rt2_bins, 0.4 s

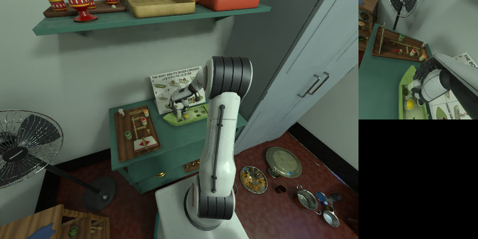R 617 -94 128, -1 1 -100, 54 84 0, 26, tips 22 41 177, 34 87 178, 9 89 178, -15 61 79, -31 60 72. Base. Camera 15 128 788, 61 -23 -76, -35 -94 0

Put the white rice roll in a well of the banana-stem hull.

0 128 123 98 128 128 127 234 128 128 128 128 128 128 128 128 128 128 128 128 128 128 128 128 128 128
